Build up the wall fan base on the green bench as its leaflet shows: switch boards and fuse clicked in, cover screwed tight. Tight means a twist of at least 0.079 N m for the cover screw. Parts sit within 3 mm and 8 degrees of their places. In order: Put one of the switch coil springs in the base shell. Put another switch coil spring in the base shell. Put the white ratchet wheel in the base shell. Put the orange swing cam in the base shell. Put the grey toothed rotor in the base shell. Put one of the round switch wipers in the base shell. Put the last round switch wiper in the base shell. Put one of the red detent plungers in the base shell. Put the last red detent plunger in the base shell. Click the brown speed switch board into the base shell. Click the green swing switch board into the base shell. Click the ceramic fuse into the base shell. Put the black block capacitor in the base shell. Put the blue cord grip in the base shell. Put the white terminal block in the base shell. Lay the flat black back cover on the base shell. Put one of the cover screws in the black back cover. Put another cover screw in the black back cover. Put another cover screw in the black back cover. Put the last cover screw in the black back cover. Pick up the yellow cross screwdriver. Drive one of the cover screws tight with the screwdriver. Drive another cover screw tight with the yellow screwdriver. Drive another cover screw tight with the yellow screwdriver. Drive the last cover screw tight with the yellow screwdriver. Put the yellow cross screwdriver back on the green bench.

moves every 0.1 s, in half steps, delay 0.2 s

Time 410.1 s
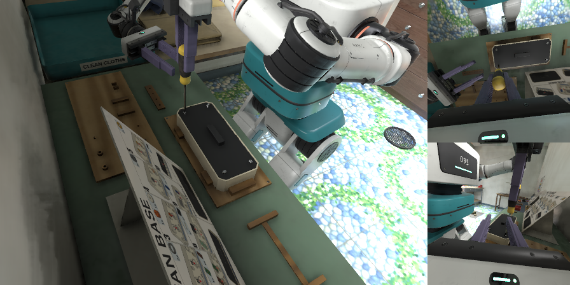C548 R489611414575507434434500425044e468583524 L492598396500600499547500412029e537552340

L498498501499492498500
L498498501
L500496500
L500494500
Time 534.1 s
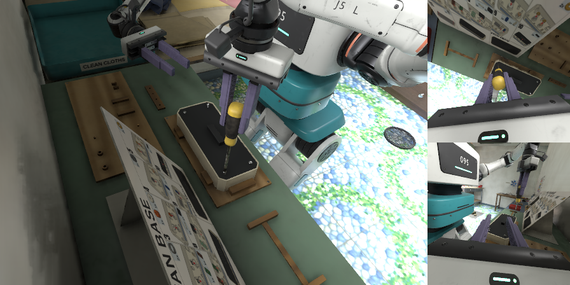C548 R489611414575507434434500425044e468583524 L519596347500600500413500549029e588534316

L499504498502516499500
L499504498502516499500
L501504502500516500500
L501504502500516500500
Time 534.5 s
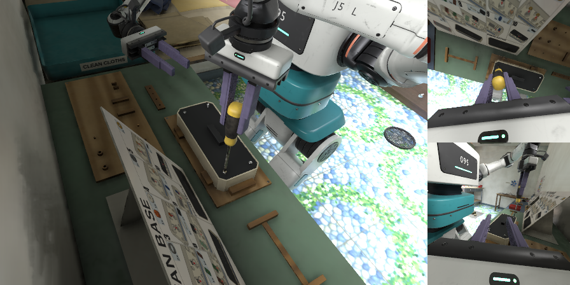C548 R489611414575507434434500425044e468583524 L519596347500600501420500560029e587535315

L499504498502516499500
L499504498502516499500
L501504502500516500500
L501504502500516500500
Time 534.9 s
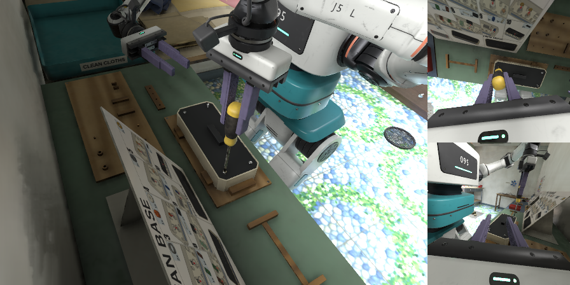C548 R489611414575507434434500425044e468583524 L519596347500600501429500570029e587536315

L504504499501516502500
L502504496503516500500
L499504498502516499500
L500504503499516498500
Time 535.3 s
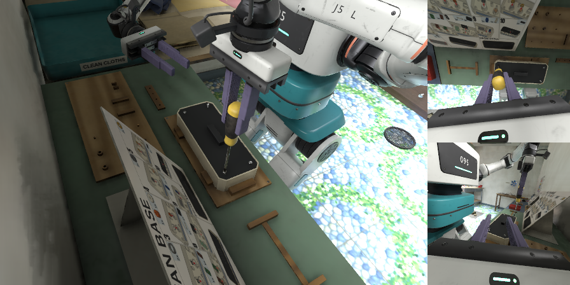C548 R489611414575507434434500425044e468583524 L520596347499600501437499577029e587537314

L500504503499516498500
L501504502500516500500
L499504498502516499500
L499504498502516499500
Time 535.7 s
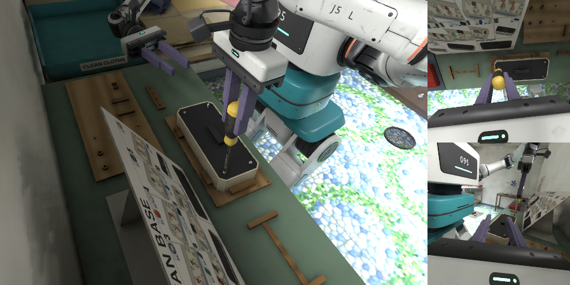C548 R489611414575507434434500425044e468583524 L519596347500600500446500584029e586537314

L501504502500516500500
L501504502500516500500
L499502498502516499500
L499502498502516499500
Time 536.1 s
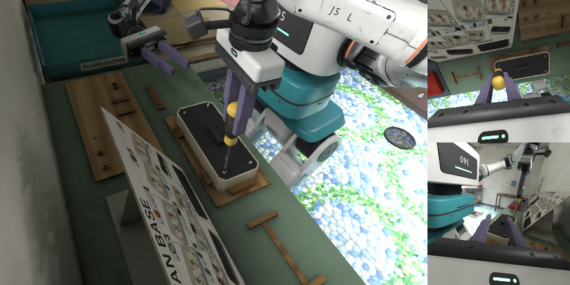C548 R489611414575507434434500425044e468583524 L519596347500600500458500591029e586539314

L501502502500516500500
L501502502500516500500
L501504502500516500500
L501504502500516500500
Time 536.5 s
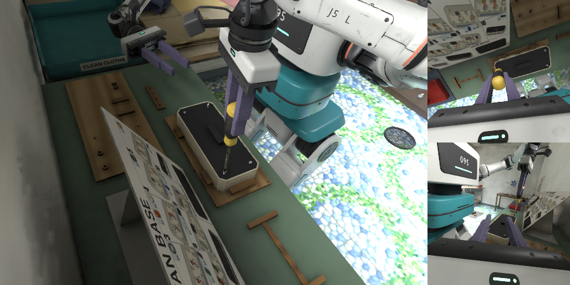C548 R489611414575507434434500425044e468583524 L519596347500600501468500595029e585539313

L499504498502516499500
L499504498502516499500
L501504502500516500500
L500500500500494500500
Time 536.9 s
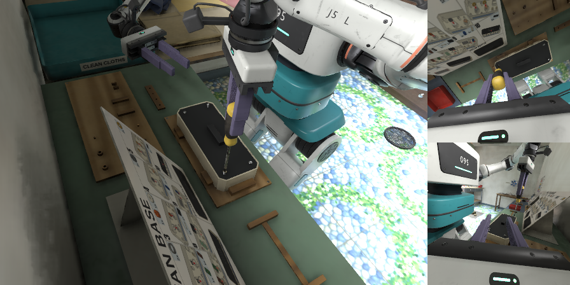C548 R489611414575507434434500425044e468583524 L519596347501600501480499598029e585540313

hold
L499500498
hold
hold
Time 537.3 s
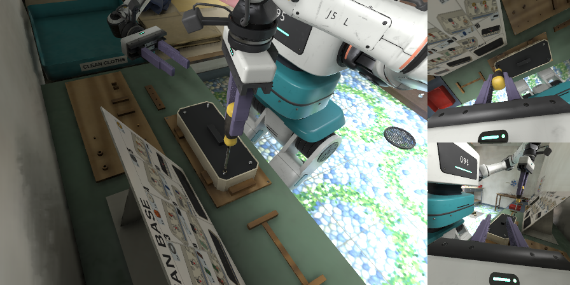C548 R489611414575507434434500425044e468583524 L519596347501600501479499598029e585540313

hold
L500502500
L500504500
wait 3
L500506500
hold
hold
L499504498
hold
hold
L500506500
hold
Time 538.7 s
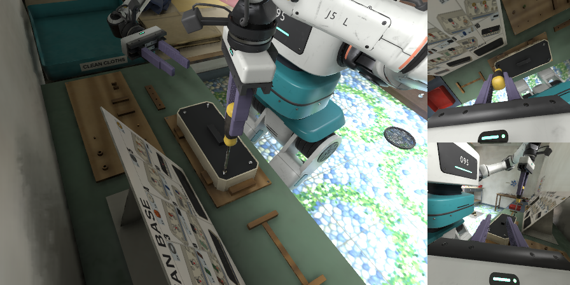C548 R489611414575507434434500425044e468583524 L519596347501600501479499598029e585541313

L500508500
hold
L500508500500508500500
L500508500500522500500
L500508500500534500500
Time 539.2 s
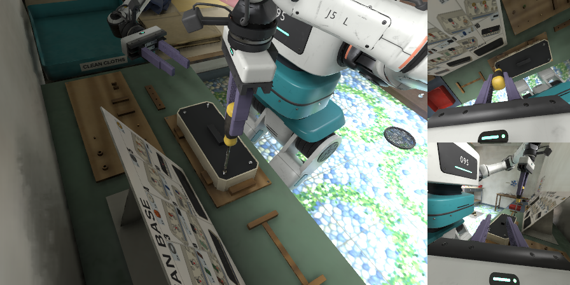C548 R489611414575507434434500425044e468583524 L519596347501600501479499598029e585540313

L500508500500538500500
L500508500500536500500
L500508500500536500500
L499508498502538499500
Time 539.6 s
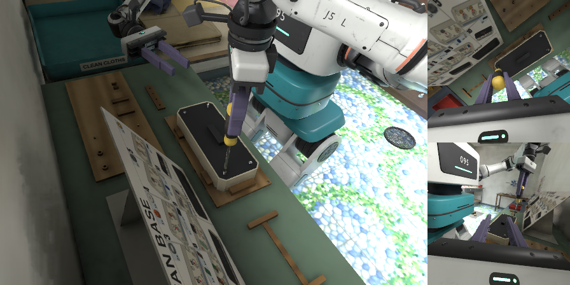C548 R489611414575507434434500425044e468583524 L519596347501600500501500600029e584542313

L499510498502538499500
L502508499500536500500
L502508499500536500500
L502508499500538500500
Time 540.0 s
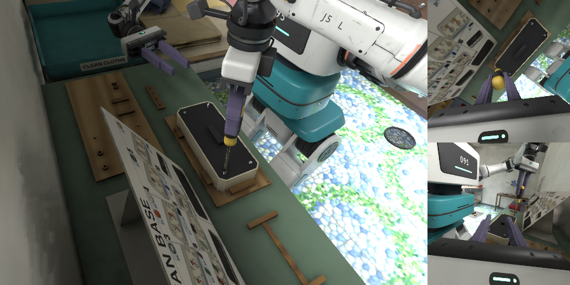C548 R489611414575507434434500425044e468583524 L519596347501600500528499596029e583544312

L502510499500538500500
L502510499500538500500
L499508496502536499500
L499508498500536497500
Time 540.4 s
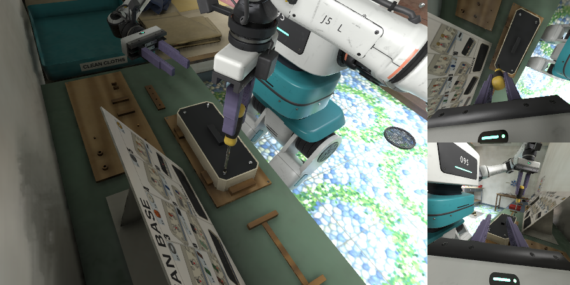C548 R489611414575507434434500425044e468583524 L520596347501600500554500584029e583545311

L500508500499538498500
L502510499500538500500
L502510499500536500500
L502508499500536500500
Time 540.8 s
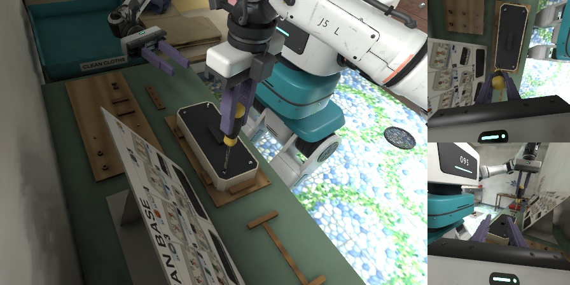C548 R489611414575507434434500425044e468583524 L520596347501600500577499564029e582548311

L500508500499538498500
L500508500499538498500
L500510500499538498500
L502510499500536500500
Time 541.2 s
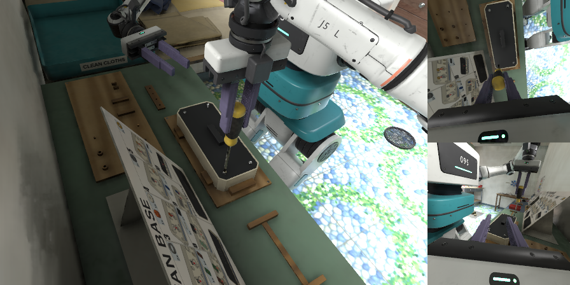C548 R489611414575507434434500425044e468583524 L520596346501600500590499543029e581549310

L499508496502536499500
L499508496502538499500
L500508500499538498500
L501510502497536500500
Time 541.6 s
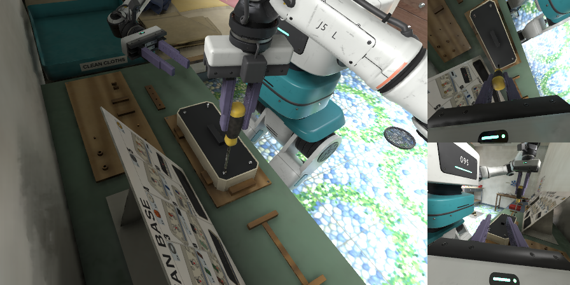C548 R489611414575507434434500425044e468583524 L520596346501600500599499517029e581551310

L502508499500536500500
L499508496502538499500
L502510499500538500500
L500510500499536498500
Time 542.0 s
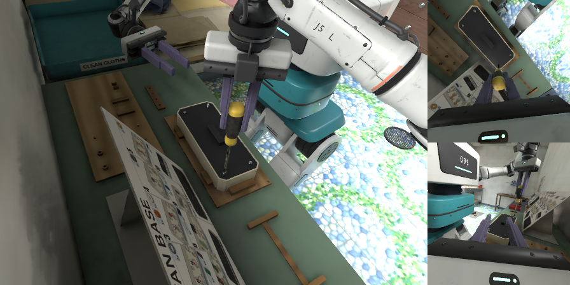C548 R489611414575507434434500425044e468583524 L520596346501600499599499489029e580552310

L500508500499536498500
L502508499500538500500
L502508499500538500500
L499508496502536499500
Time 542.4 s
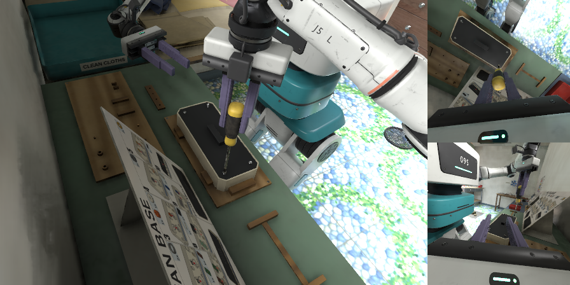C548 R489611414575507434434500425044e468583524 L519596346501600499593499462029e579554310

L498508497500536497500
L500510500499536498500
L503508500498538501500
L502508499500538500500
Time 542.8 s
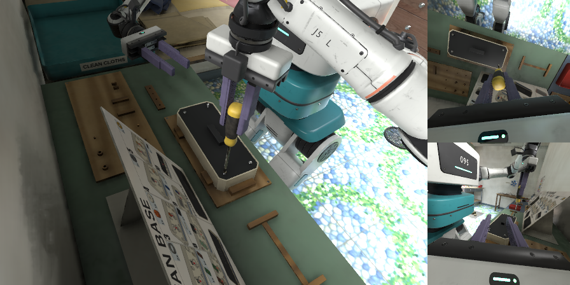C548 R489611414575507434434500425044e468583524 L519597346501600500578499438029e578555309

L499508496502536499500
L500510500499536498500
L500508500499538498500
L500508497500538500500
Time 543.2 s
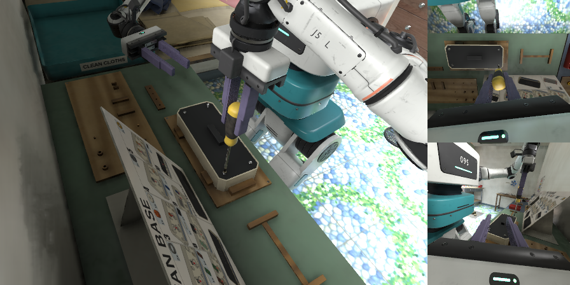C548 R489611414575507434434500425044e468583524 L519597346500600499558499419029e578557309

L502508499500536500500
L500510497500536500500
L500508500499538498500
L500508500499538498500
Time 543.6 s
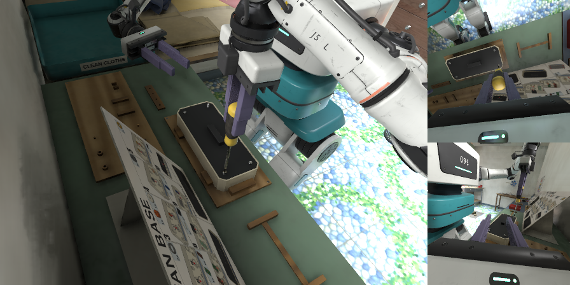C548 R489611414575507434434500425044e468583524 L519597346500600499534499406029e577558309

L500508500499538498500
L502504499500526500500
L502498499500508500500
L502498499500496500500
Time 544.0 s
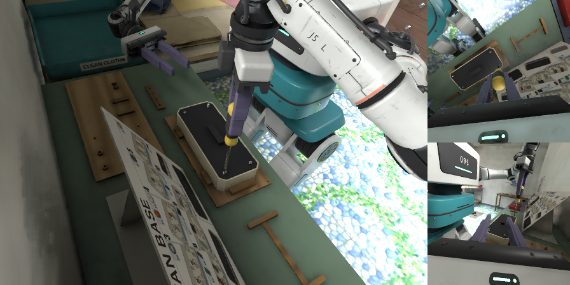C548 R489611414575507434434500425044e468583524 L519597346500600499506499400029e576560309

L498498501499490498500
L498498501499492498500
L500496500
L502494499
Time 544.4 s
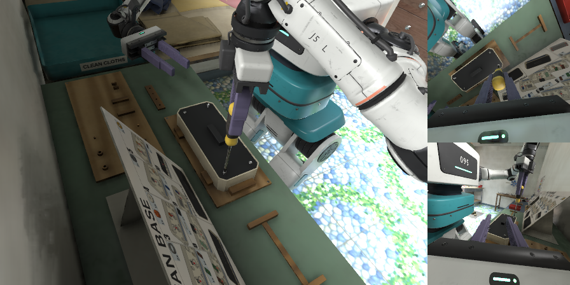C548 R489611414575507434434500425044e468583524 L519596346500600499506499400029e576560309

L500494500
hold
L500498500
hold
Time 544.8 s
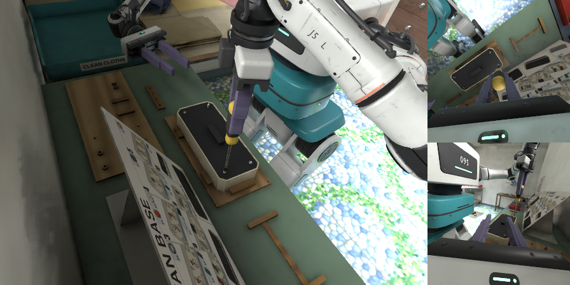C548 R489611414575507434434500425044e468583524 L519595346500600498507498400029e576559309

hold
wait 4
L499500496503500500500e510494498
L499500496503480500500e520476498
L502498499501444502500e529450504
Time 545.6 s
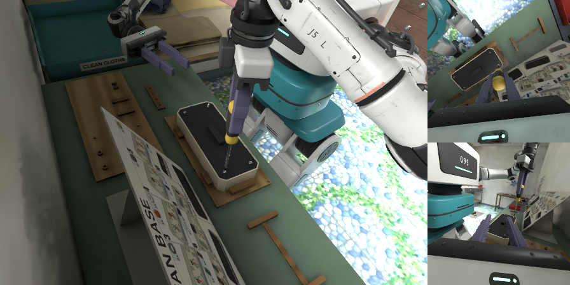C548 R489611414575507434434500425044e468583524 L519595346500600499507499400029e576559309

L501498502500420500500e534434510
L500498503500412500500e525446512
L497500500500410500500e513468508
L499500498500410500500e508482504
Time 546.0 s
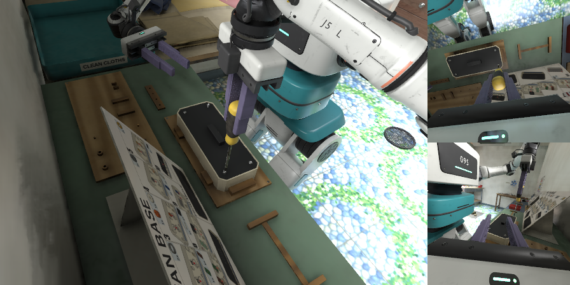C548 R489611414575507434434500425044e468583524 L520595346500600500550499413029e582550310

L500500500500412500500e506486505
L501500502500412500500e506486505
L503498500500412500500e506484505
L502498499500412500500e505484507
